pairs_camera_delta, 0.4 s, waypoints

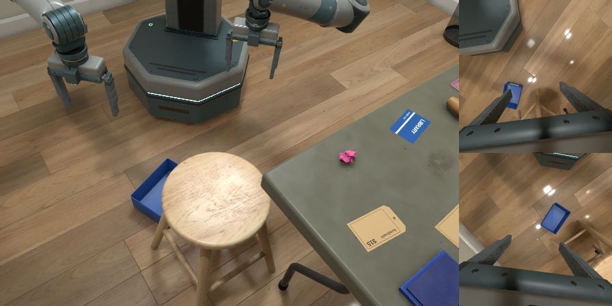R -386 -130 1027, -6 60 79, 98 18 -6, 128. L 65 -262 1163, -6 60 79, 98 18 -6, 128. Camera 1295, 6 -61 -79

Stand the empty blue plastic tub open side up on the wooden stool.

R: position x=-6 y=+63 z=+83 rotation rx=-0.1 ry=+0.0 rz=-0.1 | L: position x=-6 y=+63 z=+83 rotation rx=+0.0 ry=+0.1 rz=+0.0
